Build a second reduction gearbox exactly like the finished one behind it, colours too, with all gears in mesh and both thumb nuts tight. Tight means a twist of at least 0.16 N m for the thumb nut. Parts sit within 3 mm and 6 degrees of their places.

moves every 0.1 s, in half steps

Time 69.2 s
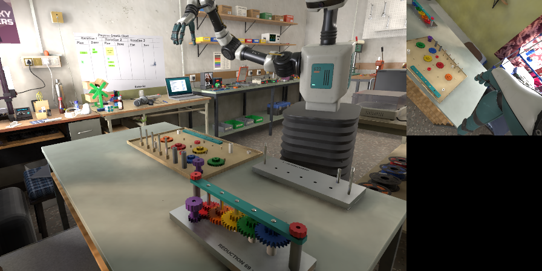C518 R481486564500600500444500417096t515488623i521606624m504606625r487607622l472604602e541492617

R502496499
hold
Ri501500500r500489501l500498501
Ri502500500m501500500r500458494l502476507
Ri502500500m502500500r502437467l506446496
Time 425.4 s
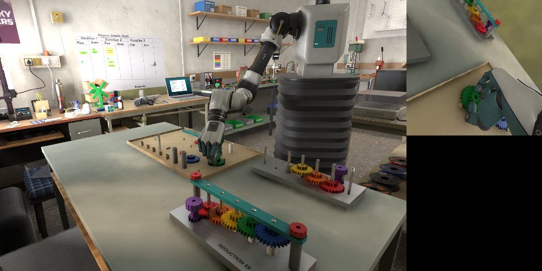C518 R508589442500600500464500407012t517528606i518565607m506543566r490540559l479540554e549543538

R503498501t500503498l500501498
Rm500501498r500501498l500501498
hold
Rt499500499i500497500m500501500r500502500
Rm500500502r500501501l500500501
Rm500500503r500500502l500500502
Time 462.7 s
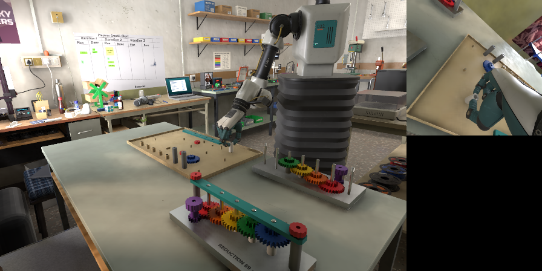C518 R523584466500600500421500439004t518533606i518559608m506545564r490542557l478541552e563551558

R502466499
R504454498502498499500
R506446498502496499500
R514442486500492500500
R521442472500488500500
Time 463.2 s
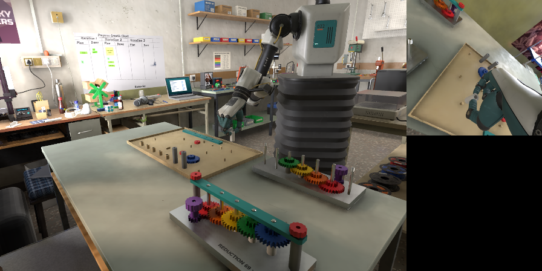C518 R525572464500600500423500436004t518533606i518559608m506545564r490542557l478542552e559550556

R531448459500484500500
R536452451500484500500
R538462452500486500500
R537464454500486500500
R537470454500484500500
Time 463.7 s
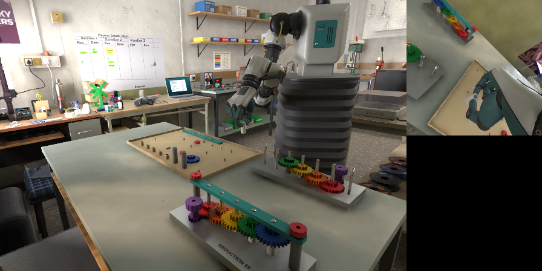C518 R533562453500600500433500426004t518533606i518559608m506545564r490542557l478542552e567551540

R537476448500484500500
R538484441500486500500
R541486436500486500500
R539492438500486500500
R538494441498486501500
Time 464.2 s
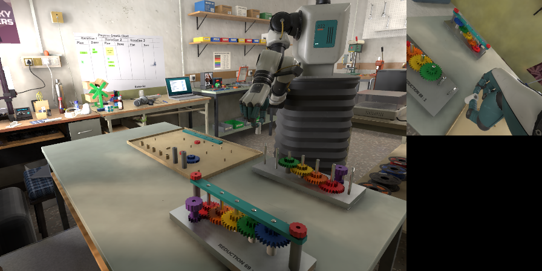C518 R543559437500600501443501418004t518533606i518559608m506545564r490542557l478542552e578548524

R539498443498486501500
R542498444498486501500
R541496446500488500500
R537496452
R527506465500496500500
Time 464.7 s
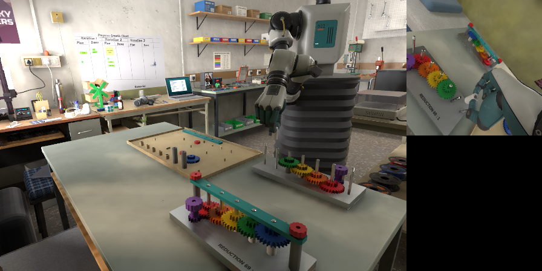C518 R552559423500600501451501413004t518533606i518559608m506545564r490542557l478542552e586544513

R519516477
R508514492498500501500
R504508500
R503504503
R503500501
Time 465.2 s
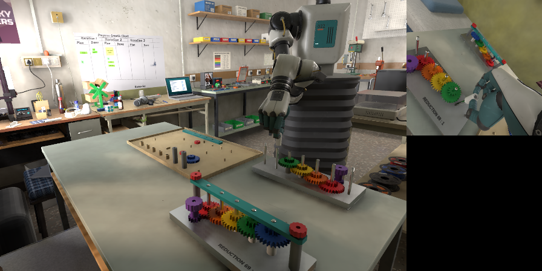C518 R553562421500600500451500413004t518533606i518559608m506545564r490542557l478542552e588543513

hold
hold
hold
hold
R502496504
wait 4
R503498501
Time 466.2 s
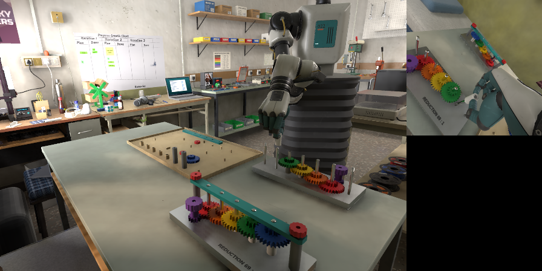C518 R553563421500600500451500413004t518533606i518559608m506545564r490542557l478542552e588543513

R501502502498500501500
R501506502
R501504502498500501500
R501502502
hold
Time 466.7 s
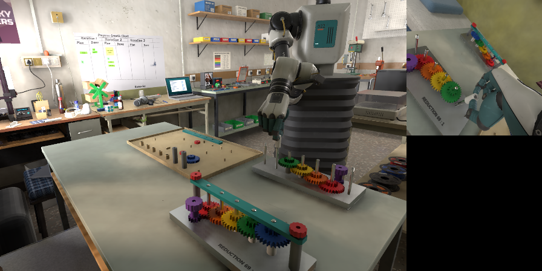C518 R553564421500600499451499413004t518533606i518559608m506545564r490542557l478542552e588544514

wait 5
R503498501
R503500501t499502499i501495497r500501500
R503502501
hold
R503502503
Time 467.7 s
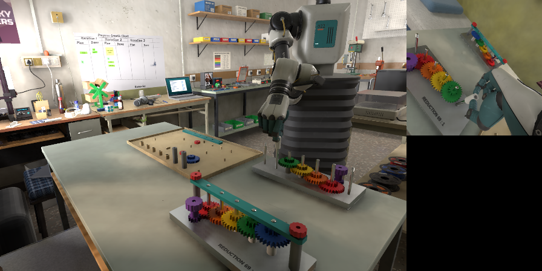C518 R553565421500600499451499413004t517533606i518559608m506545564r490543557l478542552e588544514

R502504504
R501508502
R499508503
R501508502
R501506502
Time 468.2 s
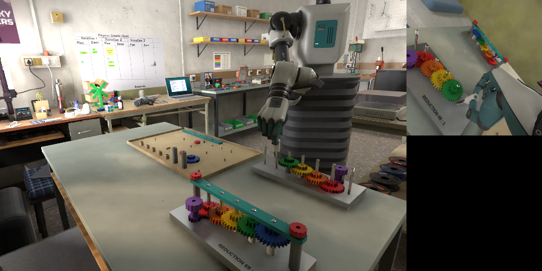C518 R552568422500600499451499413004t517533606i518559608m506545564r490543557l478542552e588545515

R503506501
R503508501
R503510501
R503510501
R503508501
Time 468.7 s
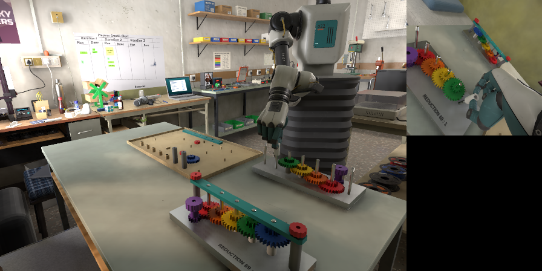C518 R552570421500600499451499413004t517533606i518559608m506545564r490543557l478542552e588545516

R503508503
R503510503
R501510502
R500508500
R500508500
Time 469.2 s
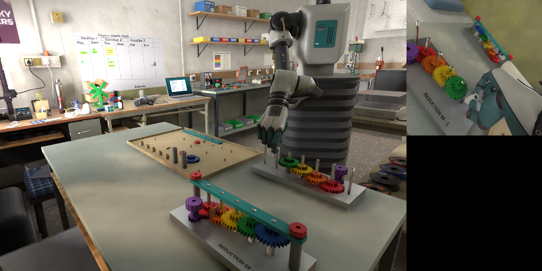C518 R552574421500600499451499413004t517533606i518559608m506545564r490543557l478542552e588546517

R501508502
R503508501
R502508499
R503508501
R501508502
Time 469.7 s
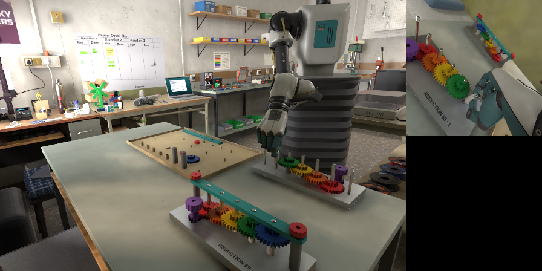C518 R552577421500600499451499413004t517533606i518559608m506545564r490543557l478542552e588546517

R502506504
R501502502
R503500501
R503500501
R503502503
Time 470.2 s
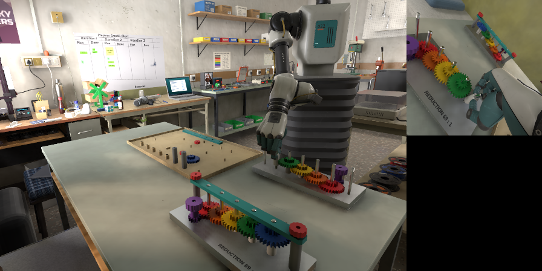C518 R552578421500600499451499413004t517533606i518559608m506545564r490543557l478542552e588546518

R503502503
hold
R503502501
hold
hold
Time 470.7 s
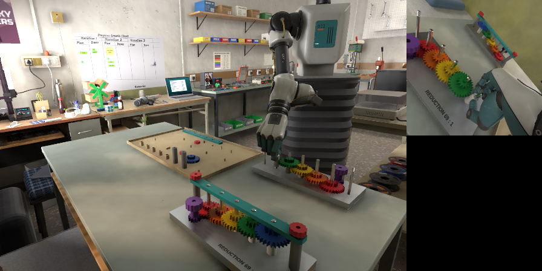C518 R553579421500600499451499413004t517533606i518559608m506545563r490543557l478542552e588546518

Rt500501499i501496498m500500501l500500501
Rm500499502r500499501
Rl501499501
Rt500501500i500497499l501499501
R499496503i500499500m500501499r500501500l500500499
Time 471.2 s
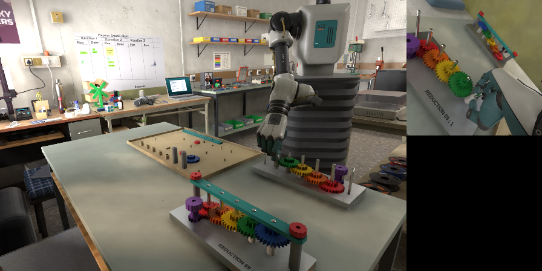C518 R552580421500600499451499413004t517533606i519559608m506544565r490542558l479541553e588546518

R499494503t500499500i500501500r500501499
R499490503t500496501i500503500l500501499
R501486502t500494501i500505499
R503476501t500492500i499509499m500499504r500498503l500500503
R503466501t500496500i499507500m500500506r500498504
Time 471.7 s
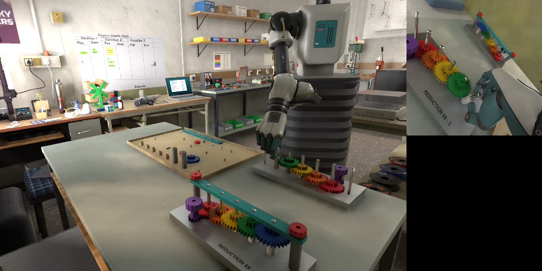C518 R552578422500600499451499413014t517526608i518565607m506545565r490542558l478542552e588546518

R502458499t500499499i499504500m500500506r500499503l500499503
R502456499m500500505r500498503l501498504
R501458502m500499504r500498503
R501460502m500499503r500499503l501499503
R501470502l500500502
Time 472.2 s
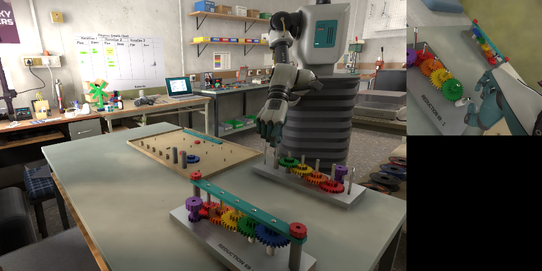C518 R552568421500600499451499413016t517525607i517569607m506544573r490539563l479539558e587545515

R501480502r500500502
R503490501r500500502l500500501
R503494501r500501501
Rr500501501
hold
hold
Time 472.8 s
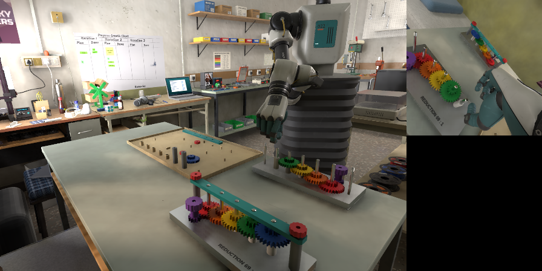C518 R552566421500600499451499413016t517525607i517569607m506544574r490540566l479539559e587544514

R497492503
R491488504
R479482507
R469480508498502501500
R453478517500506500500
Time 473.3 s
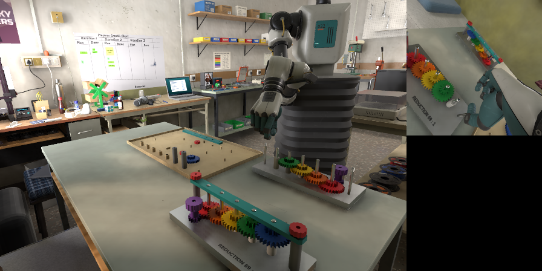C518 R546563423499600498450498413016t517525607i517569607m506544574r490540566l479539559e583544515

R438482523500510500500
R424490525500512500500
R415500524500512500500
R411500526502514499500
R413496530500514500500
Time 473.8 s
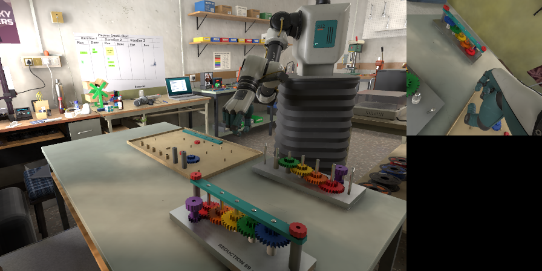C518 R525562429500600500441500419016t517525607i517569607m506544574r490540566l479539559e567543519

R415494531501514502500
R413496531501514502500
R413498531500514500500
R414500533500514500500
R416500532500514500500
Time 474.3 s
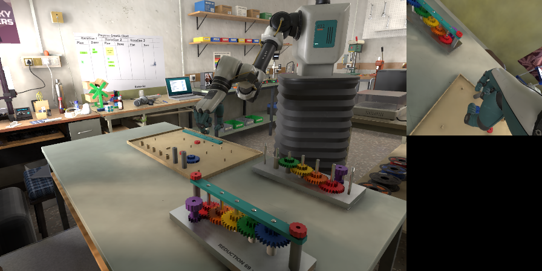C518 R503562437500600500431500427016t517525607i517569607m506544574r490540566l479539559e550539525

R415500531500514500500
R415504529500512500500
R416510528500512500500
R426518524500512500500
R435524520501510502500
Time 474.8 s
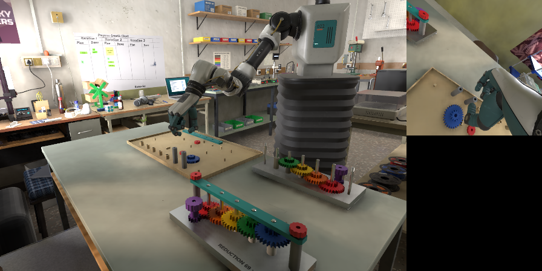C518 R481566444501600500424501435016t517525607i517569607m506544574r490540566l479539559e538532530

R450524516
R461522512
R474516506
R486510503
hold
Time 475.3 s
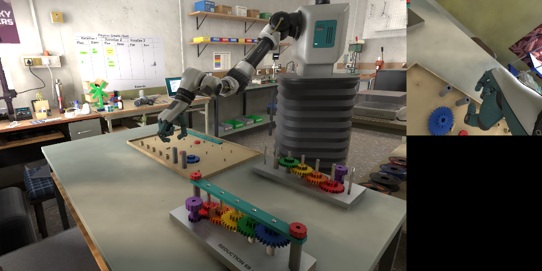C518 R473571445500600501423501436016t517525607i517569607m506544574r490540566l479539559e536530529

R501498502
hold
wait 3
R503500501
R503504501
R504510500
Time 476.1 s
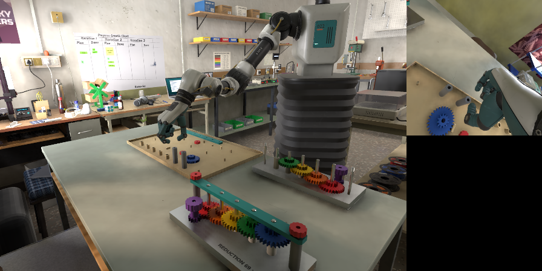C518 R473573445500600501423500436016t517525607i517569607m506544574r490540566l479539559e536530528

R504516500
R503522501
R501524502
R503522501
R504518500
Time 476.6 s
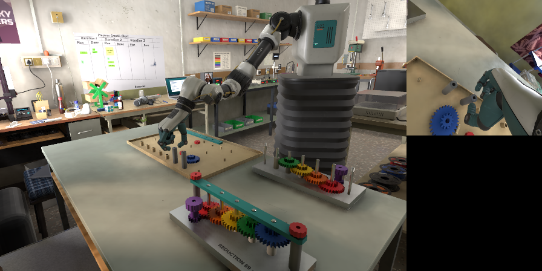C518 R473579445500600501423500436016t517525607i517569607m506544574r490540566l479539559e538531527

R503512501
R503506501
hold
R503498503
R502496504
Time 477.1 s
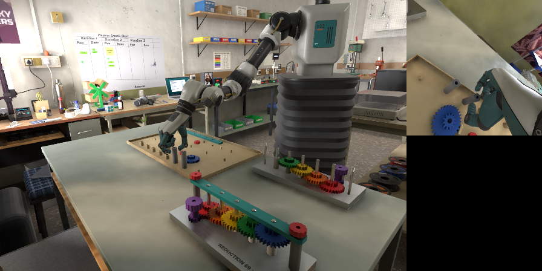C518 R474581445500600501423500436016t517525607i517569607m506544574r490540566l479539559e539532527

hold
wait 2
Rt500505500i500495501
hold
Ri500495500
Ri501494500
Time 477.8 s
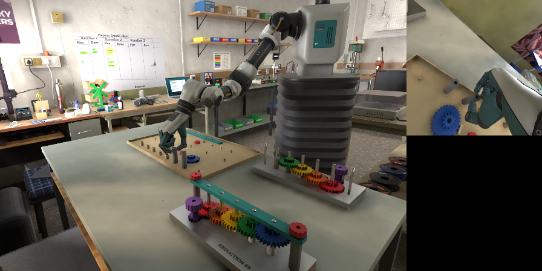C518 R473581445500600501423500436009t517530607i517565608m506543574r490540566l479539559e539532527

Rt500501500i501494500
Rt500502500i501495500
Rt500503500i501494500
Rt500500499i500498499
Rt500502498i500496497m500500497r500500497l500500498
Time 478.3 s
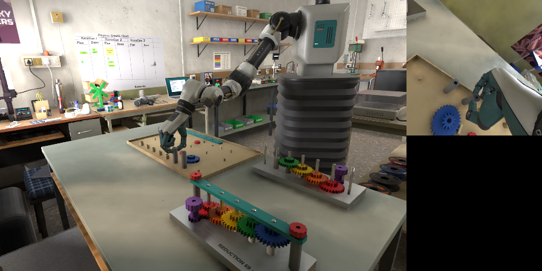C518 R473581445500600501423500436006t517531607i519559609m506543574r490540566l479539559e539532527

hold
Rt501505498i501495498m500500497l501500497
Rm500500497r500500497
Rm500500497l501501498
Rm500500497r500500497l500500498
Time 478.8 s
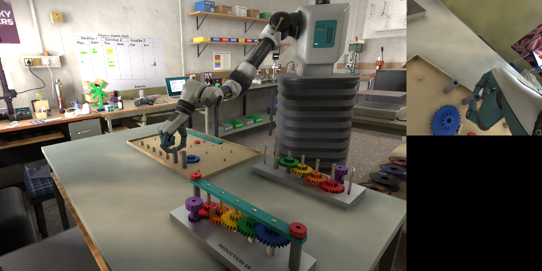C518 R473581445500600501423500436004t518532606i518559609m506544569r491540562l479540556e539532527

hold
Ri501494497m500500497r499501497l500500498
hold
hold
R503492503m500501499r500501499l500501499
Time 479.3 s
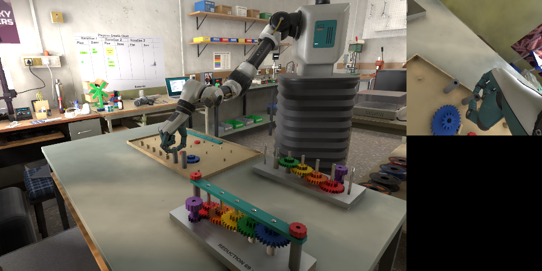C518 R473581445500600501423500436004t518532607i518559609m506544565r490541558l479540553e539532527

R503484503t499501499i500495498
R503472501m500500501r500501501
R502460499m500500502l500500501
R504448500m500500503r500500502
R510440502m500500502l501499502
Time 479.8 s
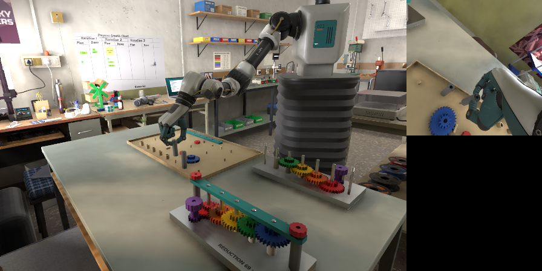C518 R474573445500600500423500436005t518532607i518559609m506544567r490542560l478541554e537531528

R524436505500498500500
R542438507500496500500
R558444509499494498500
R566454507500494500500i501495497
R568462502500494500500t500502499r500500499l500501499
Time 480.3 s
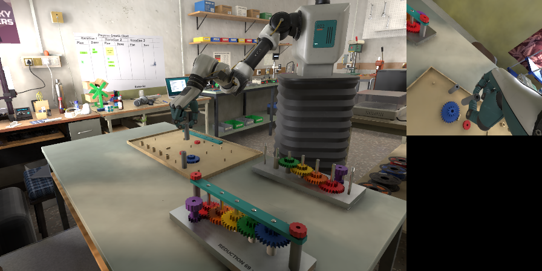C518 R486560446499600500426499433005t518532607i518559609m506544567r490541560l479540555e535532534

R572468496502494499500i501494497m500500499
R572474490501494497500t500503498m500500498r500501498l500501498
R574480485499494498500m500500497r500501498
R573486483500494500500m500501498
R575492482500492500500m500501498r500501498l500500499
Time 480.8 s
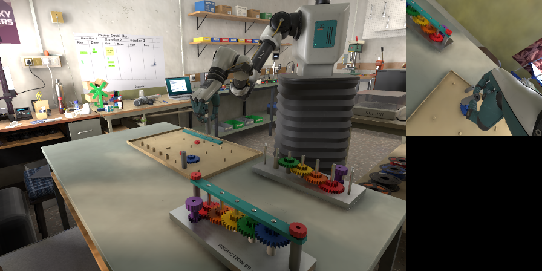C518 R504555443500600500429500429005t518532607i518559609m506544565r490542558l479541553e543537532

R577496481500492500500
R575496482502494499500
R575492478502494499500
R574490474500494500500
R573490472500494500500
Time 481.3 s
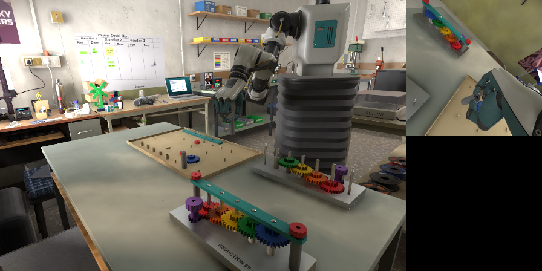C518 R523554437500600501433500425005t518532607i518559609m506545564r490543557l478541552e559543523

R573492472500494500500
R570494476500494500500
R572496481500494500500
R569496484
R563498485
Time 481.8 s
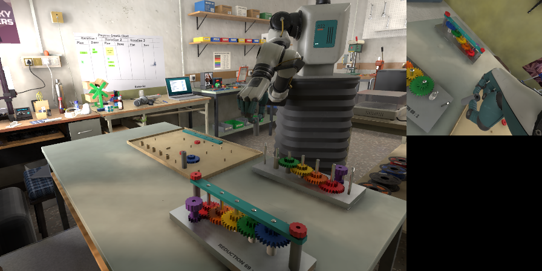C518 R540553431500600500436500423005t518532607i518559609m506545564r490543557l478541552e577544516

R547506489
R534514494
R517514499
R509510501
R503504501
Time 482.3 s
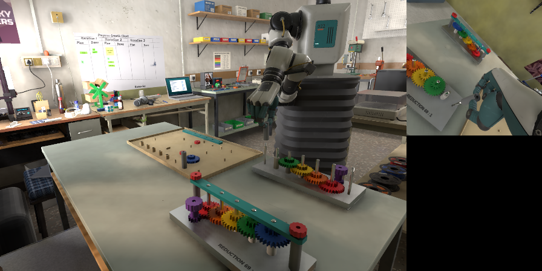C518 R546557430500600501437500423005t518532607i518559609m506545564r490543557l478541552e585545515

hold
hold
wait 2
R503498501499500503500
R503500501500500504500
R504502500502500506500
